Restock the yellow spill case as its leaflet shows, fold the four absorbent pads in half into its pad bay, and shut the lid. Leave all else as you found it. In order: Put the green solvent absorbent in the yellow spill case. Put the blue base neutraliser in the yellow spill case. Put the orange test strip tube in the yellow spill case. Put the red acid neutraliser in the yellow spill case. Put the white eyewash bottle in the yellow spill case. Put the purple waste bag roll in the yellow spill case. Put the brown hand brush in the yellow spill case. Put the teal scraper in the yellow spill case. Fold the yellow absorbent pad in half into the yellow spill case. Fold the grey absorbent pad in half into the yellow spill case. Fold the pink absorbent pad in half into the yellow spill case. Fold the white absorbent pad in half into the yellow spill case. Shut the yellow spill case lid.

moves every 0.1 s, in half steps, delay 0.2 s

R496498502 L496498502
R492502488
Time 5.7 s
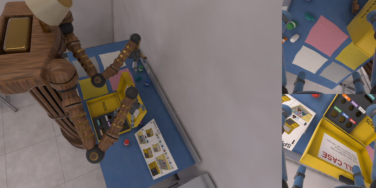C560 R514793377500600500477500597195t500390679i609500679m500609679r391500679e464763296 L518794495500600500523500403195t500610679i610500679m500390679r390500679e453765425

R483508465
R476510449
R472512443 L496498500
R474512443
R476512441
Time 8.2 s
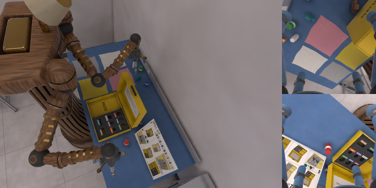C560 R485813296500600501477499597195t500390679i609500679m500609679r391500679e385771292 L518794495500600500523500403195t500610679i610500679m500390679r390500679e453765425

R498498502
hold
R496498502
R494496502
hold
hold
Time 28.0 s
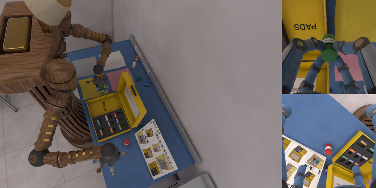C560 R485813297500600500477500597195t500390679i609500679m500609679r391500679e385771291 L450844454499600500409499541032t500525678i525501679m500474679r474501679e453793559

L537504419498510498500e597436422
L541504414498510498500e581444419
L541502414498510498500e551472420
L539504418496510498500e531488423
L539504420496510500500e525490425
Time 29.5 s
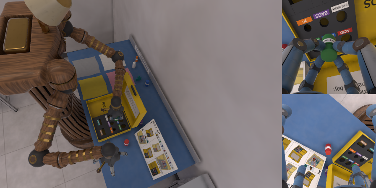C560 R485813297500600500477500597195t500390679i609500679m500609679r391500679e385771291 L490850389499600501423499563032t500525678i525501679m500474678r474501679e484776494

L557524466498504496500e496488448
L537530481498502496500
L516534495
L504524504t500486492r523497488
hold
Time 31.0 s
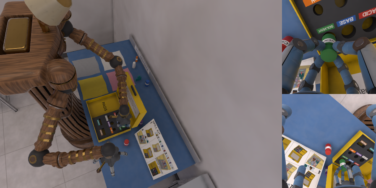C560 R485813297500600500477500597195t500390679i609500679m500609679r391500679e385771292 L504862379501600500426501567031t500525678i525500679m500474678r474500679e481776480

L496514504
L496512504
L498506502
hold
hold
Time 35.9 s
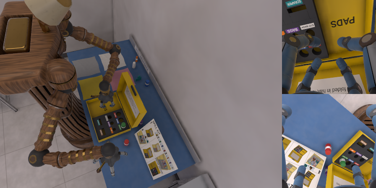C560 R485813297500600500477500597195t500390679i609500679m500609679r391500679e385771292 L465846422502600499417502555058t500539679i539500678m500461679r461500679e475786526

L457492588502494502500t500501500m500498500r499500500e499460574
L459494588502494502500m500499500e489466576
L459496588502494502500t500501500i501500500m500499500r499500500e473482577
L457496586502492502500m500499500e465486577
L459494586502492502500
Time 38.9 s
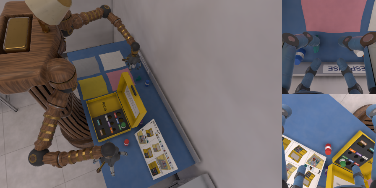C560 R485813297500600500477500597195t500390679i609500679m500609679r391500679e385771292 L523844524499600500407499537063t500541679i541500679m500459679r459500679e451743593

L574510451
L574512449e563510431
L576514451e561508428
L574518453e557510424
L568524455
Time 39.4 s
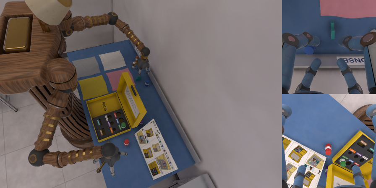C560 R485813297500600500477500597195t500390679i609500679m500609679r391500679e385771292 L546847514499600500407499537063t500541679i541500679m500459679r459500679e468747577

L555534464
L537542475
L518544489
L504540500
L496524502
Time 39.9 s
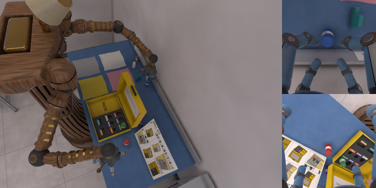C560 R485813297500600500477500597195t500390679i609500679m500609679r391500679e385771292 L563855503499600500407499537063t500541679i541500679m500459679r459500679e480753558

hold
L496498500
hold
hold
hold
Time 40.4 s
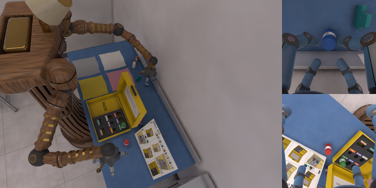C560 R485813297500600500477500597195t500390679i609500679m500609679r391500679e384771292 L564861502500600500407500537063t500541679i541500679m500459679r459500679e480756555

L496508502
L496518502
L496526502e503510486
L498530502
L498528500
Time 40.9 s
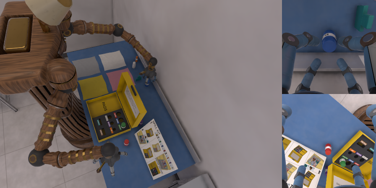C560 R485813297500600500477500597195t500390679i609500679m500609679r391500679e384771292 L564864502500600500407500537063t500541679i541500679m500459679r459500679e480757555

L496526500
L498522502
L498518502
L498508502
hold
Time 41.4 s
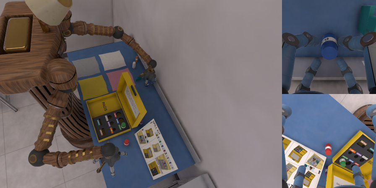C560 R485813297500600500477500597195t500390679i609500679m500609679r391500679e385771292 L564871502500600500407500537063t500541679i541500679m500459679r459500679e480761552

Lt500498500i498500500m500502500r503500500
Lt500496500i496500500m500505500r505500500
Lt500496500
Lt500496500i496500500m500505500r505500500
Lt500496500i496500500m500505500r505500500
Lt500496500i496500500m500505500r505500500
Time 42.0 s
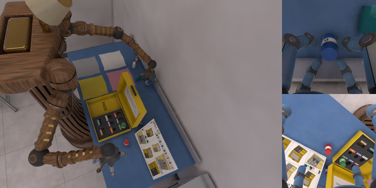C560 R485813297500600500477500597195t500390679i609500679m500609679r391500679e385771292 L564872502500600500407500537056t500538679i538500679m500462679r463500679e480762551

Lt500496500i496500500m500505500r505500500
Lt500496500i496500500m500505500r505500500
Lt500496500i496500500m500505500r505500500
Lt500496500i496500500m500505500r505500500
Lt500496500i495500500m500505500r505500500
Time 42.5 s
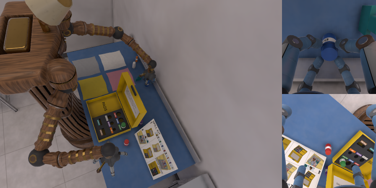C560 R485813297500600500477500597195t500390679i609500679m500609679r391500679e385771292 L564872502500600500407500537043t500531679i533500679m500469679r470500679e480762551

Lt500496500i495500500m500505500r501500500
Lt500501500i495500500m500505500
Li498500500m500500499
Lt500494497i493500496m500509495r511500495
Lt500488495i486500493m500515492r518500492
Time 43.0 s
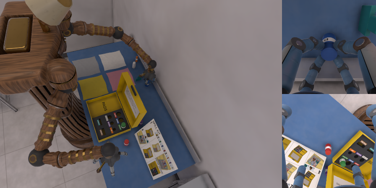C560 R485813297500600500477500597195t500390679i609500679m500609679r391500679e385771292 L564872502500600500407500537034t500528679i527500679m500474680r473500680e480762551

Lt500488495i485500492m500517492r518500491
L496496502r517500492
L496478502
L496458502
L492438506t500489494i484500492r517500491e501464524
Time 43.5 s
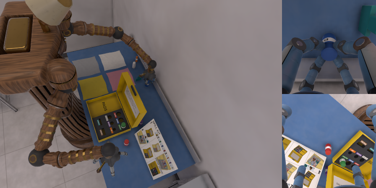C560 R485813297500600500477500597195t500390679i609500679m500609679r391500679e385771292 L564872502500600500407500537032t500527678i526500678m500476678r475500679e480762551

L484428511t500488495m500518491r518500491e497458534
L471422519t500486493i481499490m500520489r521500489e488458547
L457424526t500485493i479499489m500522488r523500488e476462557
L445430532e468464563
L435438535e463466566
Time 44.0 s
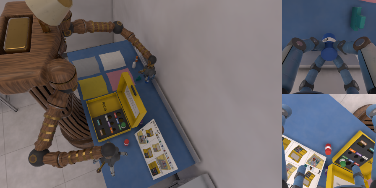C560 R485813297500600500477500597195t500390679i609500679m500609679r391500679e384771292 L560856504501600500407501537031t500527678i526500678m500476678r475500679e478753561

L425450537e455474566
L417464537e448480564
L411482537e446486560
L411494537e444490556
L409498538
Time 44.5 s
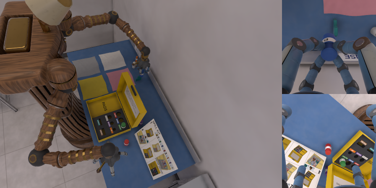C560 R485813297500600500477500597195t500390679i609500679m500609679r391500679e384771292 L543841513501600500407501537031t500526678i526500678m500476678r475500679e466744580

L409498538
L409500528
L409498516e447496536
L408500498e459492528
L411498481
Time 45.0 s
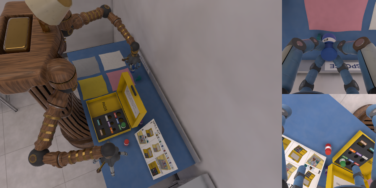C560 R485813297500600500477500597195t500390679i609500679m500609679r391500679e385771292 L519840523501600500407501537031t500526678i526500678m500476678r475500679e448743595

L411500473
L411498471
L411500471e478508509
L411500469e482508507
L411502467e484514505
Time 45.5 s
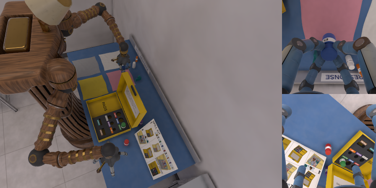C560 R485813297500600500477500597195t500390679i609500679m500609679r391500679e385771292 L495840518501600500407501537031t500526678i526500678m500476678r475500679e438744602

L411500465e486518503
L416500457e498524494
L424500447e513532483
L433502437e531540473
L441504430
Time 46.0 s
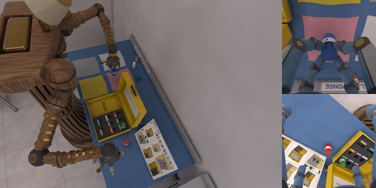C560 R485813297500600500477500597195t500390679i609500679m500609679r391500679e385771292 L471841508501600500407501537031t500526678i526500678m500476678r475500679e433748602

L447504424
L449504422
L449504422
L449504422
L453504418
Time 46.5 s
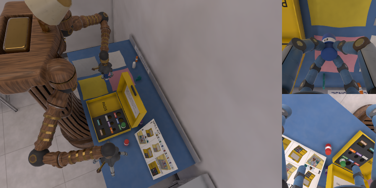C560 R485813297500600500477500597195t500390679i609500679m500609679r391500679e385771291 L456842488500600500407500537031t500526678i526500678m500476678r475500679e444762591

L463504415
L487504414t501485492i480498489m499522488e552550408
L509504416
L525504417
L533504417
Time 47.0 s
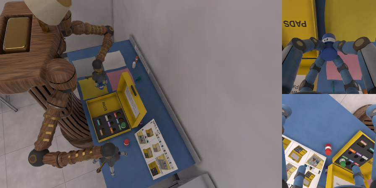C560 R485813297500600500477500597195t500390679i609500679m500609679r391500679e385771291 L446843465500600500407500537031t500526678i526500678m500476678r475500679e458778568

L537502417e539516414
L537500417e539510416
L537498417e535508417
L537500415e529506417
L537500417e527500419
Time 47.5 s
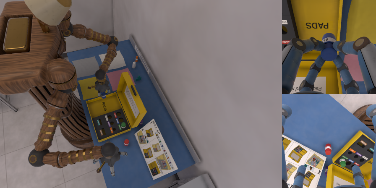C560 R485813297500600500477500597195t500390679i609500679m500609679r391500679e385771291 L455844442499600501407499537031t500526678i526500678m500475678r475500679e469785544

L537502419e525496421
L539502418e523494423
L541502420t501485492i481499490m500522488r523499488e521490425
L549502428e519484431
L560504436e518480439
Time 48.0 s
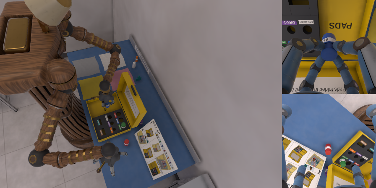C560 R485813297500600500477500597195t500390679i609500679m500609679r391500679e385771291 L466845418499600501407499537031t500526678i526500678m500475678r475500679e477785521

L572506445e518478449
L580508455
L583510461
L577518465
L561532476
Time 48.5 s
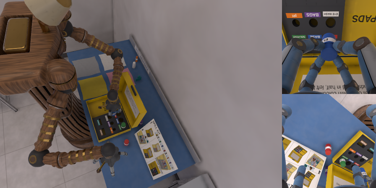C560 R485813297500600500477500597195t500390679i609500679m500609679r391500679e385771292 L483847401499600501407499537031t500526678i526500678m500475679r475500679e482780505

L543542484e499498478
L522544495e496504488
L508538502e494510494
L500522504
L500506504
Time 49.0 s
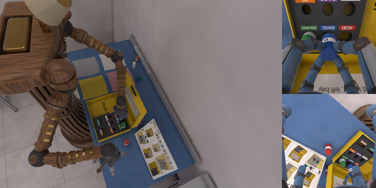C560 R485813297500600500477500597195t500390679i609500679m500609679r391500679e385771292 L497857394499600501407499537031t500526678i526500678m500475679r475500679e482779497

hold
hold
L502502502
L506506502t501485492r523498487
L504512502
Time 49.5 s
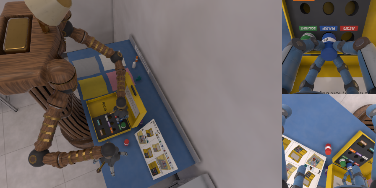C560 R485813297500600500477500597195t500390679i609500679m500609679r391500679e385771292 L498860394500600500407500537031t500526678i526500678m500475679r475500679e481781497

L502514502
L500516502
L498516502t501485493
L498516502t501485493
L498516500t501485493i481498491
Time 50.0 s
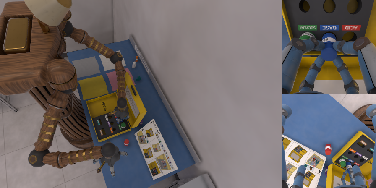C560 R485813297500600500477500597195t500390679i609500679m500609679r391500679e385771292 L499864394500600500407500537031t500526678i526500678m500475679r475500679e480782497

L498518500t501485492
L498518502t501485492
L498516502t501485492i481498490
L498512500t501485492
L498506500t501485492
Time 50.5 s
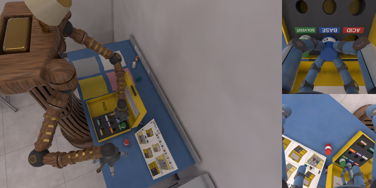C560 R485813297500600500477500597195t500390679i609500679m500609679r391500679e385771292 L499869394500600500407500537031t500526678i526499678m501475679r475500679e479784496

Lt501485492
Lt501485492
Lt501486492r522498488
L498502502t501489494i485499493m499517491r517499491
Lt500496498i495500498m500506497r506500497
Lt500501500i501500500m500499500r499500500
Lt500501500i501500500m500499500r499500500
Lt500502500i502500500m500498500r499500500
Lt500502500i502500500m500498500r498500500
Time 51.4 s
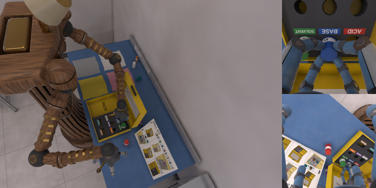C560 R485813297500600500477500597195t500390679i609500679m500609679r391500679e385771292 L499871394500600500407500537034t500527678i527500679m500474679r474500679e478785495

Lt500505500i506500500m500493500r493500500
Lt500509500i508500500m500492500r491500500
Lt500506500i506500500r493500500
hold
hold
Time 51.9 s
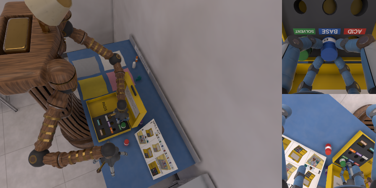C560 R485813297500600500477500597195t500390679i609500679m500609679r391500679e385771292 L499871394500600500407500537048t500535678i534500679m500467679r466500679e478785495

hold
L498476500e510484498
L496452500
L490434502
L476430507
L461432516e513482518
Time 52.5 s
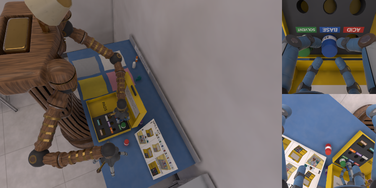C560 R485813297500600500477500597195t500390679i609500679m500609679r391500679e385771292 L499866394501600500407501537052t500536678i536500679m500465679r464500679e480782496

L441440526
L425454537
L418470545
L418478553e490514540
L422482559e490512544
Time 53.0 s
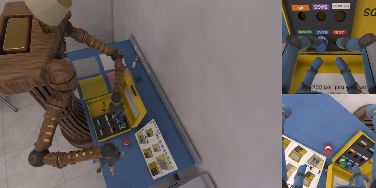C560 R485813297500600500477500597195t500390679i609500679m500609679r391500679e385771292 L487850399501600499407501537052t500536678i536500679m500465679r464500679e481781504

L433486569e486514555
L443490580e482514565
L453494586e479510573
L459498590e477506575
L461500590e475502577
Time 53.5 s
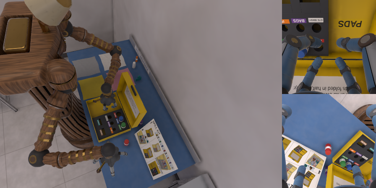C560 R485813297500600500477500597195t500390679i609500679m500609679r391500679e385771292 L468845416501600499407501537052t500536678i536500679m500465679r464500679e477785520

L461498590e473500579
L461496590e471496579
L459498590e471490579
L459498590
L460498592
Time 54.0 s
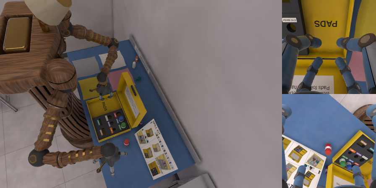C560 R485813297500600500477500597195t500390679i609500679m500609679r391500679e385771292 L458844440501600499407501537052t500536678i536500679m500465679r464500679e469785543

L464498591
L470498591e459466586
L488498593e457452590
L506500594t500498500i499500500r501500500e452444592
L524500593t500497499i496500498m500505498r505500498
